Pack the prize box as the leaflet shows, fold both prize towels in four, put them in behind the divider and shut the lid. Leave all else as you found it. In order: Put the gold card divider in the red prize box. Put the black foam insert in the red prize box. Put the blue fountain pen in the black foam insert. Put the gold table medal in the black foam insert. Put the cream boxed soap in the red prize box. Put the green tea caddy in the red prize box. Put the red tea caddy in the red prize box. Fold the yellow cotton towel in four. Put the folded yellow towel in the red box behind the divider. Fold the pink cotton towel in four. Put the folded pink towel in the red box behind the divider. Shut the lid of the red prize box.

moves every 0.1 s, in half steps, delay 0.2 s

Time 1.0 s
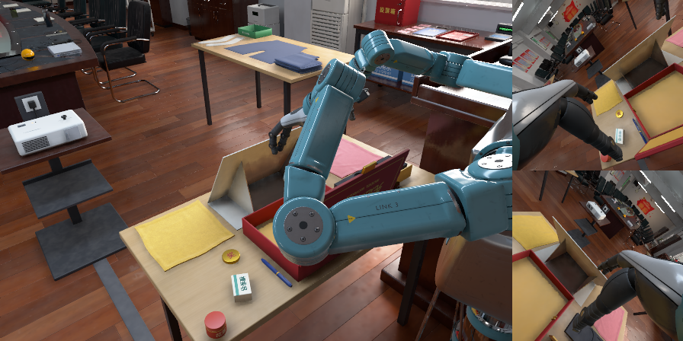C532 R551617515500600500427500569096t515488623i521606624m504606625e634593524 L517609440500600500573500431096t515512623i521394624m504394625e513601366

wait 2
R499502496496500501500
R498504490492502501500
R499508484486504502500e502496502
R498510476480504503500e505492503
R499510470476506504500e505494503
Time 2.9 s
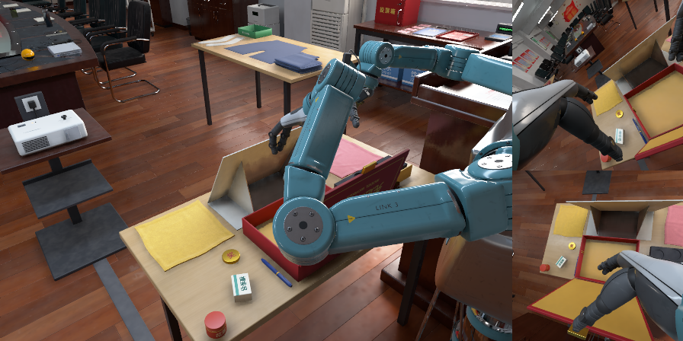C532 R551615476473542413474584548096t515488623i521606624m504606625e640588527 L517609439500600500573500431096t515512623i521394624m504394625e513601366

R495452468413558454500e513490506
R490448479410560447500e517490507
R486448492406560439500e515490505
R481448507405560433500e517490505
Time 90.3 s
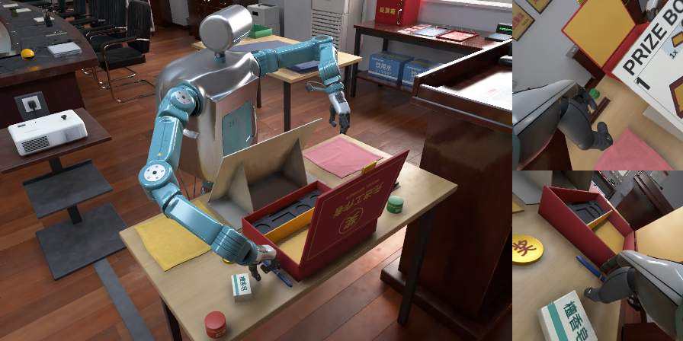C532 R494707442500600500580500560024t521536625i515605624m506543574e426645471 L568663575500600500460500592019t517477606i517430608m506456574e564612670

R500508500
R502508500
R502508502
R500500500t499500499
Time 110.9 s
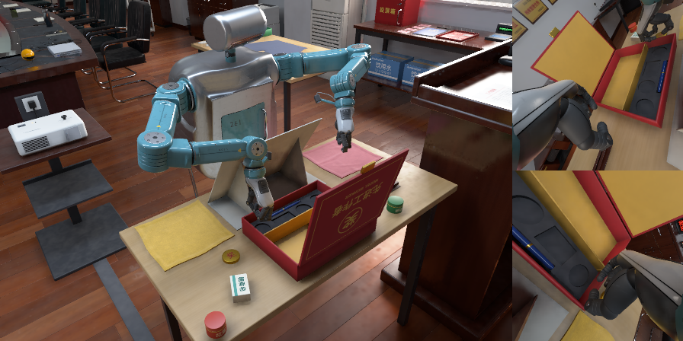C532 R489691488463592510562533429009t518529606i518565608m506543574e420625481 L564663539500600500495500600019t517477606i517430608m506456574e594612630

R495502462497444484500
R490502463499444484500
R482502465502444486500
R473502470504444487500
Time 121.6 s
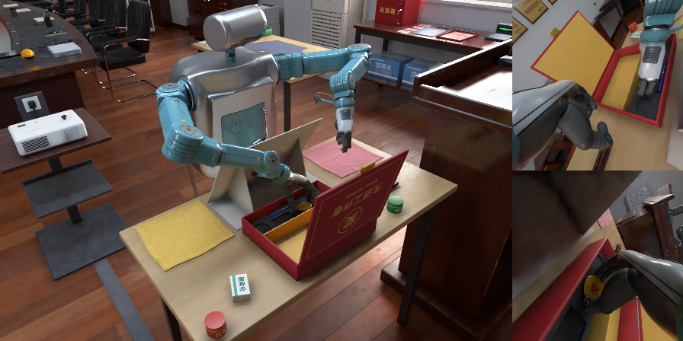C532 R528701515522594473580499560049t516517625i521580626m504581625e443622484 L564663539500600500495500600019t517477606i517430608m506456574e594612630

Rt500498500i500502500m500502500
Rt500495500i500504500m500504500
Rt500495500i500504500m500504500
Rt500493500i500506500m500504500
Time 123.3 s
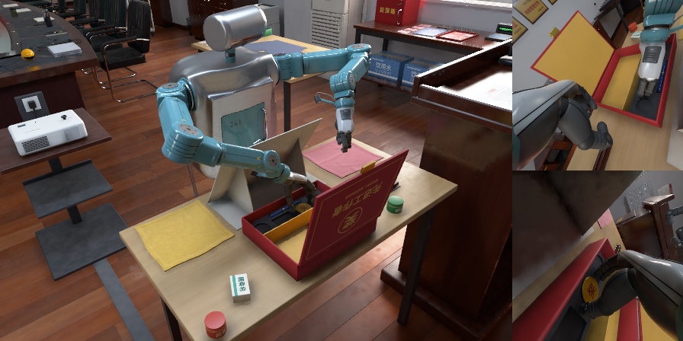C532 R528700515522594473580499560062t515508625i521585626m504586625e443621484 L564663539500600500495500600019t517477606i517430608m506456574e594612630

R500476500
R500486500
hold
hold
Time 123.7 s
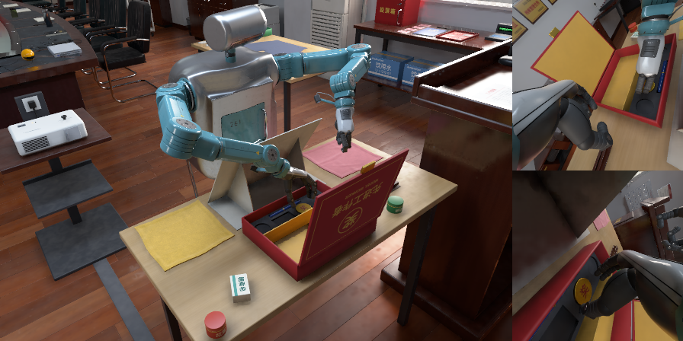C532 R528696515522594473580499560062t515508625i521585626m504586625e443617483 L564663539500600500495500600019t517477606i517430608m506456574e594612630

R496492478500512502500t500497500i500503500m500502500
R492482457502526502500t500491500i500509500m500508500
R489472435507538503500t500487500i500513500m500513500
R486466421509548503500
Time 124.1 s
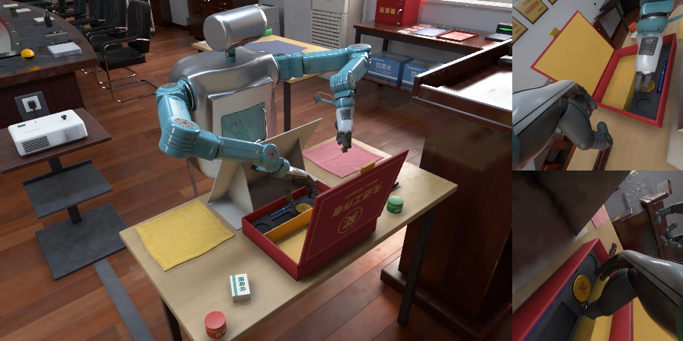C532 R527694511518594472585499553069t515505625i521589626m504589625e440617483 L564663539500600500495500600019t517477606i517430608m506456574e594612630

R487462413509552503500
R485464413509554503500e471484497
R483468414509554503500e475484498
R481474412509554503500e475490498
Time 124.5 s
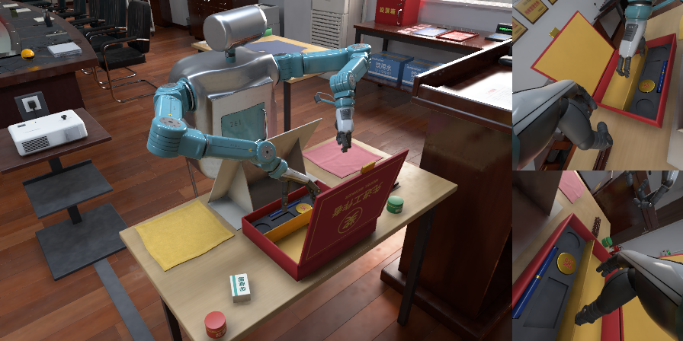C532 R524687494506596474598499519089t515495625i521599626m504599625e433614482 L564663539500600500495500600019t517477606i517430608m506456574e594612630

R477484413508554501500e475496498
R475492413508552499500e477502498
R469496416508552499500e482502499
R462498421508554499500
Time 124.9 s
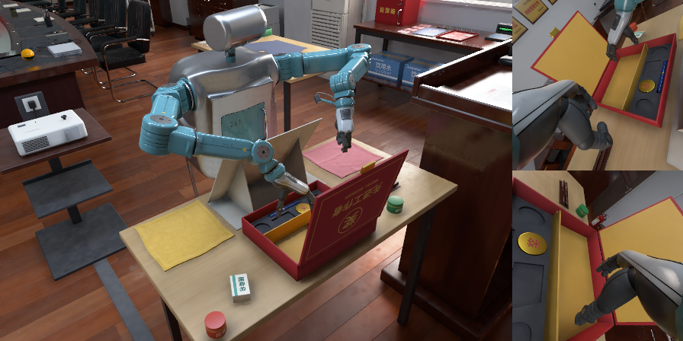C532 R519683475497598480598499480089t515495625i521599626m504599625e428613481 L564663539500600500495500600019t517477606i517430608m506456574e594612630

R453498425508554497500
R445502430507554495500
R438504434507552495500
R434508436505552495500
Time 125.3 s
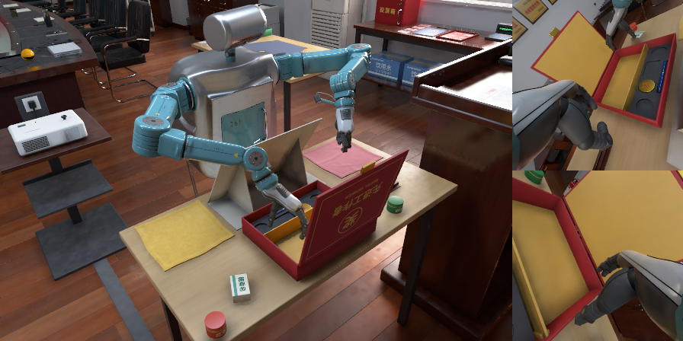C532 R509683460493599489583500444089t515495625i521599626m504599625e422615481 L564663539500600500495500600019t517477606i517430608m506456574e594612630

R431514441505554493500e466506502
R431518443505554493500
R429520441505552493500
R429524441503552493500
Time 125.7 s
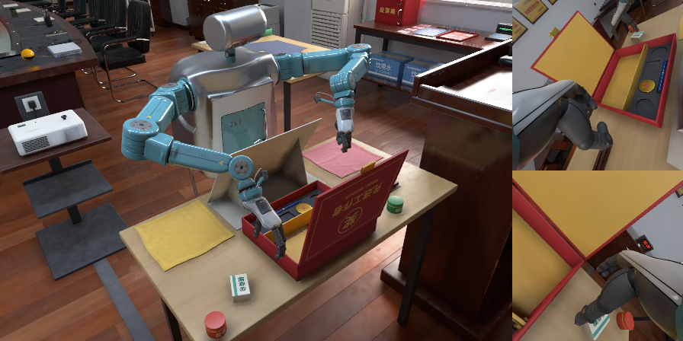C532 R495685447495600496555499416089t515495625i521599626m504599625e414617481 L564663539500600500495500600019t517477606i517430608m506456574e594612630

R432532447503550493500
R441538453503546493500e490516502
R462542468501530496500e500514500
R483542487500512498500
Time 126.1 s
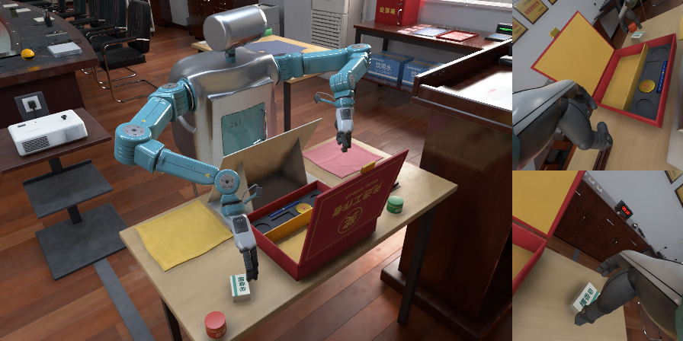C532 R481692436499600500521500402089t515495625i521599626m504599625e410620482 L564663539500600500495500600019t517477606i517430608m506456574e594612630

R496526499
hold
R500500500500500500500
hold
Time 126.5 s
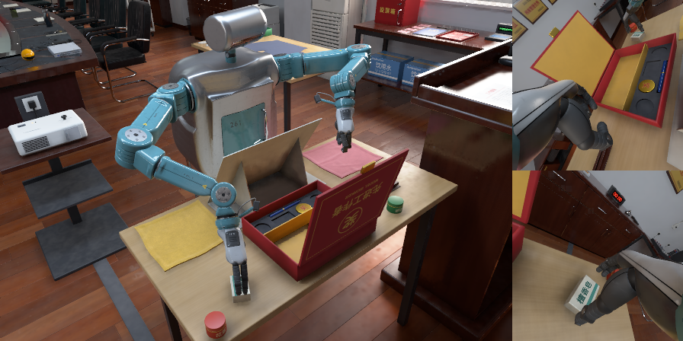C532 R479697434500600500516500401089t515495625i521599626m504599625e410623482 L564662539500600500495500600019t517477606i517430608m506456574e594612630

hold
hold
R498512498500502500500
R498524498
R498530498
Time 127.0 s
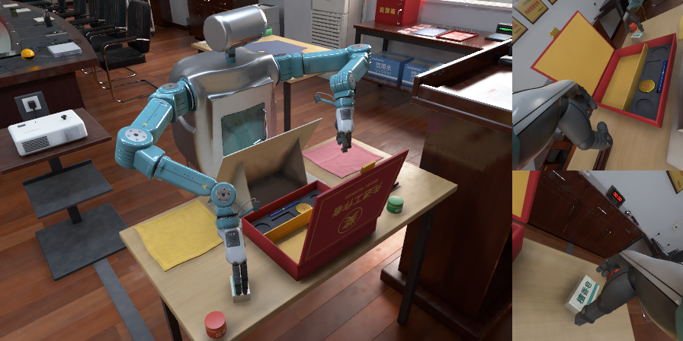C532 R479698434500600500515500401089t515495625i521599626m504599625e410623482 L564662539500600500495500600019t517477606i517430608m506456574e594612630

R500530498
R500528500
R500524502
R500514500
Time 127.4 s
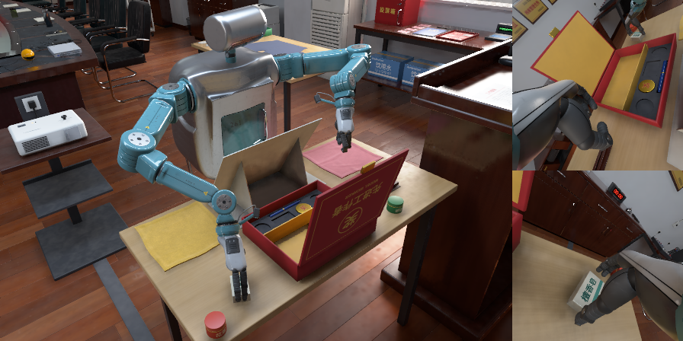C532 R478704434500600500515500401089t515495625i521599626m504599625e412626482 L564663539500600500495500600019t517477606i517430608m506456574e594612630

hold
R500500500
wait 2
Rt500503500i500496500m500495500
hold
Ri500496500m500495500
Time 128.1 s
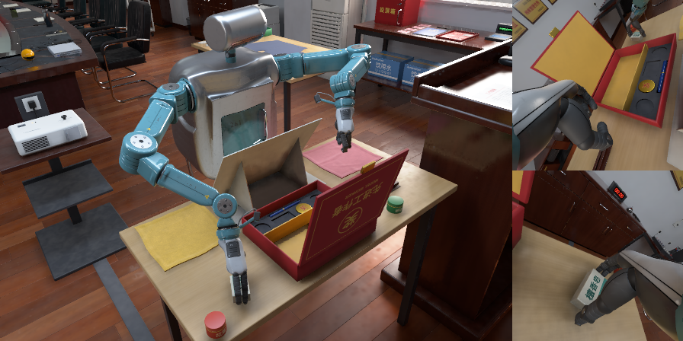C532 R478706434500600500515500401089t515495625i521599626m504599625e412627482 L564663539500600500495500600019t517477606i517430608m506456574e594612630

Rt500502500i500496500m500495500
Rt500502500i500496500m500495500
Rt500502500i500496500m500495500
Rt500502500i500496500m500495500
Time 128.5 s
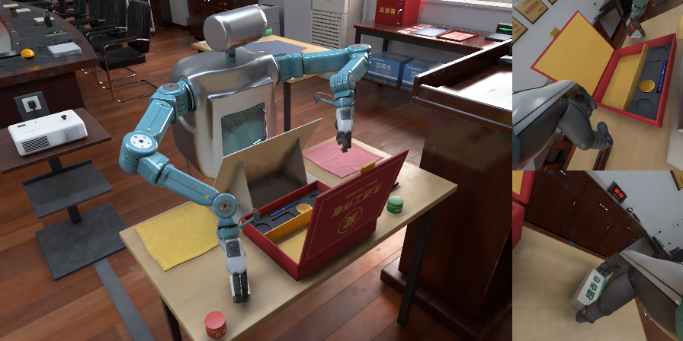C532 R478706434500600500515500401078t515499625i521592626m504592625e412627482 L564663539500600500495500600019t517477606i517430608m506456574e594612630

Ri500496500m500501500
Rt500502500i500496500
Rt500497500i500501500
Rt500501500i500499500m500497500
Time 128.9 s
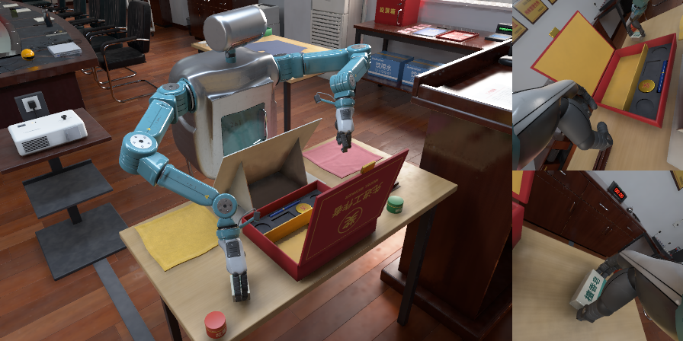C532 R478706434500600500515500401073t515501625i521588626m504590625e412627482 L564663539500600500495500600019t517477606i517430608m506456574e594612630

Rt500506501i500496500m500495500
Rt500510501i500494500m500495500
Ri500494500
Rt500508500m500497499
R500498500
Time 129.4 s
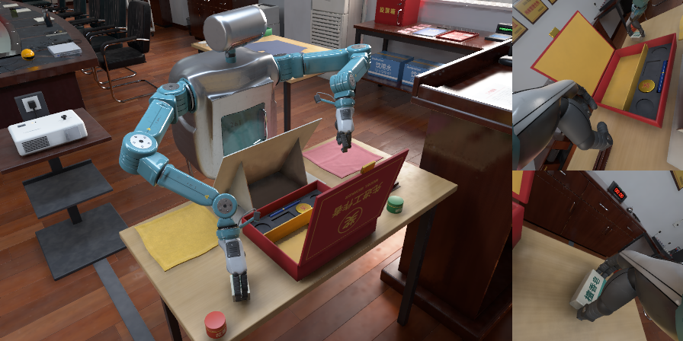C532 R478706434500600500515500401070t515502625i521587626m504588626e412627482 L564663539500600500495500600019t517477606i517430608m506456574e594612630

R503484506500494500500m500496499
R509468515500488500500t500509500i500494500m500496500
R515452530502472500500
R524442545504458497500e468466505
R528438556504450497500e468464505
